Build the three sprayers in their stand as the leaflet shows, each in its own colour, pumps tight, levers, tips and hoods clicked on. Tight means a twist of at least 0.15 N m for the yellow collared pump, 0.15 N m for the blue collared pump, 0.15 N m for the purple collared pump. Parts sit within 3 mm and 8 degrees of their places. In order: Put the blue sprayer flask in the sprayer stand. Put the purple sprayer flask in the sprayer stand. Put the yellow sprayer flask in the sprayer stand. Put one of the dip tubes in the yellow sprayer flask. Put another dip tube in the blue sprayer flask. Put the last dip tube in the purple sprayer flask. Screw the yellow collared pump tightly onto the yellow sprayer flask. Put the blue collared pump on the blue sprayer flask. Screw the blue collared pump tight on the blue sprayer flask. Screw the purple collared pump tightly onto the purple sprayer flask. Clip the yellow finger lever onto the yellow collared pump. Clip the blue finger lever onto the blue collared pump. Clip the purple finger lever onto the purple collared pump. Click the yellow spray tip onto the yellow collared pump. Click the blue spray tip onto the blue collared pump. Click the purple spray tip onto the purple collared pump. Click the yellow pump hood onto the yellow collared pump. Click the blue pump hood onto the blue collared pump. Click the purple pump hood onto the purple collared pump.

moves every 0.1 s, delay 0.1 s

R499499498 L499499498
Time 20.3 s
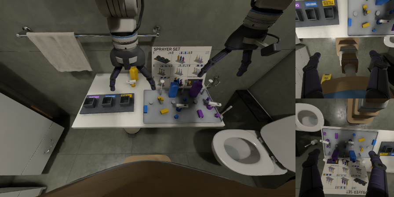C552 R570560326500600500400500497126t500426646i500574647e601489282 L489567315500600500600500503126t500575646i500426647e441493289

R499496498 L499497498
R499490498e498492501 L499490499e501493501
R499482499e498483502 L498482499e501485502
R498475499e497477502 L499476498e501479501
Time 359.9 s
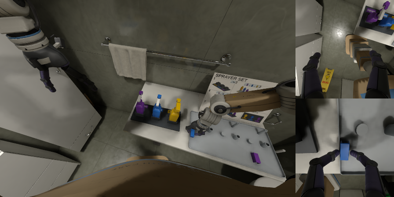C552 R577666307500600499594499467026t500479646i500521646e613556296 L436567314500600500600500503126t500575646i500426647e398487273

Rt500504500i500496500
Rt500504500i500496500
Rt500503499i500495498
Rt500509496i500486494
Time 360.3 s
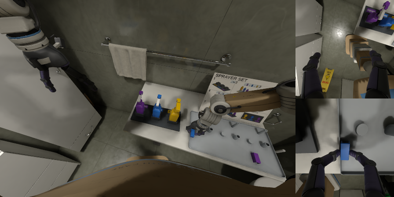C552 R577666307500600499594500467020t500482646i500519647e613556296 L436567314500600500600500503126t500575646i500426647e399487273

Rt500515494i500478490
Rt500515493i500478490
Rt500516494i500478491
hold
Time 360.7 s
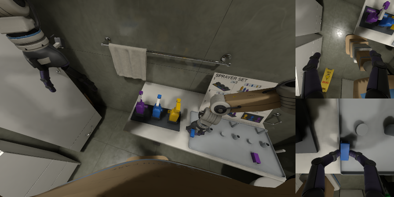C552 R577666307500600499594500467017t500483645i500517646e613556296 L436567314500600500600500503126t500575646i500426647e399487273

Rt500515494
hold
R500497499
R500490499
R499482499
R499477499
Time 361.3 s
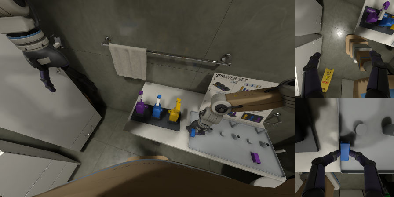C552 R577663307500600499594500467017t500483645i500517646e614555295 L436567314500600500600500503126t500575646i500426647e398487273

R499477499
R500484499500500500500
R500493499
hold
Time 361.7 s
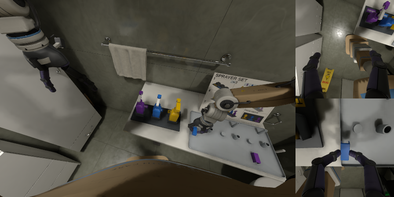C552 R577656307500600499594500467017t500483645i500517646e616550295 L436567314500600500600500503126t500575646i500426647e399487273

hold
R490493497500500501500
R480486494501499502500
R468478492501499503500
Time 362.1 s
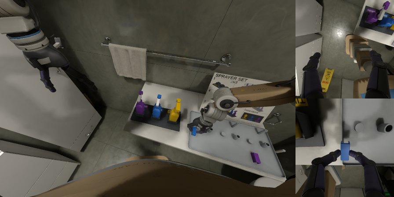C552 R574654306499600499594501467017t500483645i500517646e615550295 L436567314500600500600500503126t500575646i500426647e398487273

R459472493501499503500
R452467496501499504500
R451464500501499505500e469480518
R453463506501498505500
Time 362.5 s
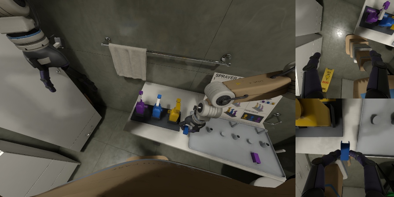C552 R557642304493600502595507469017t500483645i500517646e608546301 L436567314500600500600500503126t500575646i500426647e399487273

R453461512501498505500
R456461520501498505500
R460461526501499506500
R465462532502499506500
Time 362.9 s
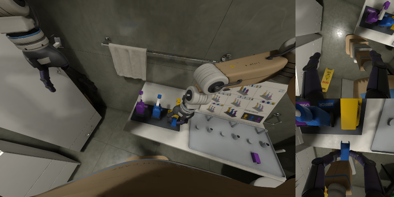C552 R537626312486599503595514472017t500483645i500517646e596535307 L436567314500600500600500503126t500575646i500426647e399487273

R469464536502498505500
R473470539502498505500
R479478538502499504500
R485485532501499504500
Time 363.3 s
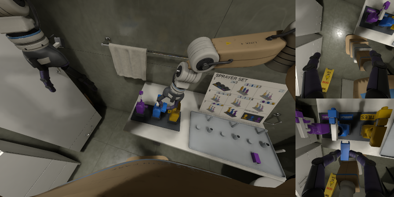C552 R524613328479598505594522474017t500483645i500517646e588528308 L436567314500600500600500503126t500575646i500426647e399487273

R491492522501499503500
R496496512
hold
hold
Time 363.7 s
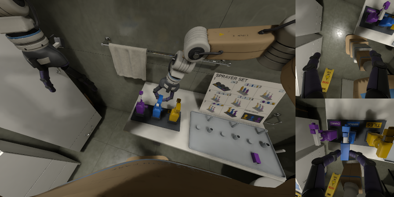C552 R520610336476597505594524475017t500483645i500517646e584526309 L436567314500600500600500503126t500575646i500426647e399487273

hold
hold
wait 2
R502499498
hold
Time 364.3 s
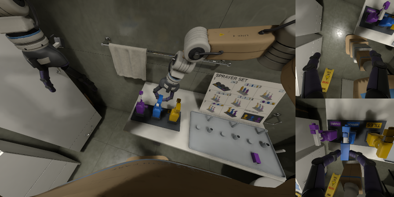C552 R521610336476597506594525475017t500483645i500517646e584527309 L436567314500600500600500503126t500575646i500426647e399487273

hold
R501499499
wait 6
R500504500501500500500
R499510501
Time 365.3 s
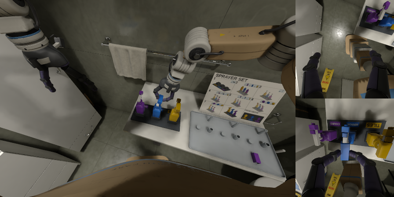C552 R521610336476597506594525475017t500483645i500517646e584527309 L436567314500600500600500503126t500575646i500426647e399487273

R499512500501500500500
R500510499
R501506498
R501504498
